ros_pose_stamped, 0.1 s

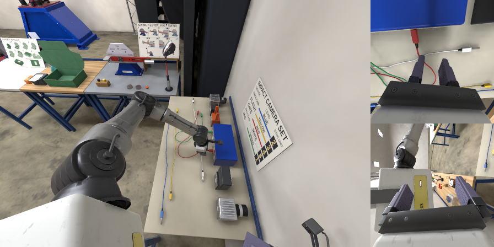R 307 -11 1275, -60 78 -19, 34 4 -94, 94. L 435 389 900, 17 -13 -98, -63 -78 -1, 34. Base. Head 69 52. Camera 187 70 1664, 22 58 -78, 93 -36 0
right_pose: {position: {x: 0.3066, y: -0.0106, z: 1.2746}, orientation: {x: -0.684, y: -0.355, z: 0.113, w: 0.627}}
right_gripper: {position: 0.0940}
left_pose: {position: {x: 0.4355, y: 0.3891, z: 0.9003}, orientation: {x: 0.937, y: -0.333, z: 0.102, w: 0.032}}
left_gripper: {position: 0.0337}
base: {forward: 0.0000, left: 0.0000, turn_left: 0.000}
head: {pan: 1.200, tilt: 0.901}

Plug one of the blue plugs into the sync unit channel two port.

right_pose: {position: {x: 0.3065, y: -0.0103, z: 1.2748}, orientation: {x: -0.684, y: -0.355, z: 0.113, w: 0.627}}
left_pose: {position: {x: 0.3907, y: 0.3618, z: 0.9003}, orientation: {x: 0.908, y: -0.406, z: 0.099, w: 0.040}}
base: {forward: 0.0001, left: 0.0000, turn_left: 0.000}
head: {pan: 1.198, tilt: 0.901}
